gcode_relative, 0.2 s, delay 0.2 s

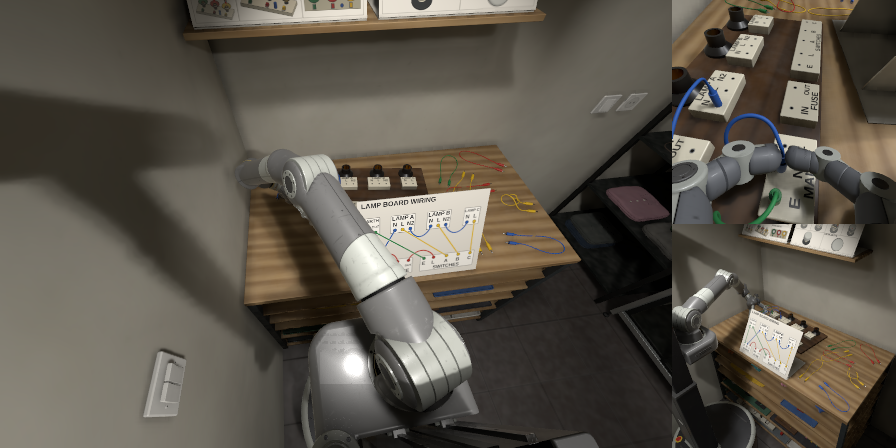R 692 93 84, -1 -82 -58, -100 2 0, 2, tips 0 -15 158, 30 124 157, 0 11 161, -30 124 157. Base. Head -9 55. Camera 11 145 876, 56 -9 -82, -16 -99 0

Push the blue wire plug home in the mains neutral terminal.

G91 G1 X0.1 Y0.2 Z-2.1 A0.0 B0.0 C0.0 S0.0
M100 (index) 0.0 -6.3 4.5
M100 (middle) 0.0 1.9 2.1
M100 (ring) 0.0 -5.1 3.4
